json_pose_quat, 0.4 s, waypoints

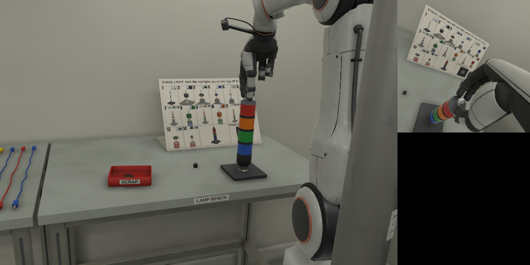R 584 -293 277, -1 -1 -100, 80 -60 0, 30, tips 21 41 176, 34 92 178, 9 92 178, -14 57 93, -31 57 83. Camera -215 487 461, 77 -57 -28, -58 -81 4
{"arm": {"position": [0.584, -0.293, 0.277], "rotation": [0.001, 0.895, 0.446, -0.005], "gripper": 0.030, "thumb": [0.021, 0.041, 0.176], "index": [0.034, 0.092, 0.178], "middle": [0.009, 0.092, 0.178], "ring": [-0.014, 0.057, 0.093], "little": [-0.031, 0.057, 0.083]}}

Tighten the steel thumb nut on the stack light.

{"arm": {"position": [0.583, -0.295, 0.279], "rotation": [0.000, 0.770, 0.638, 0.002], "index": [0.034, 0.091, 0.178], "ring": [-0.014, 0.057, 0.094], "little": [-0.030, 0.056, 0.083]}}
